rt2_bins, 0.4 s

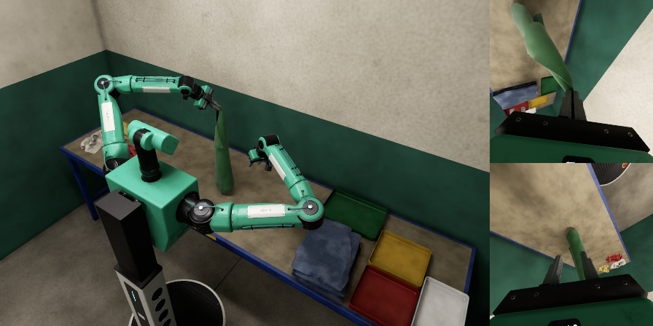R 503 -198 440, 18 47 -87, -87 48 8, 37. L 604 95 605, 58 -41 -71, 80 12 59, 3. Base. Camera -572 -878 1470, 64 44 -63, 56 -83 0

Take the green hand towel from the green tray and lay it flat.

0 128 128 128 128 128 128 170 122 131 132 157 128 85 250 128 128 128
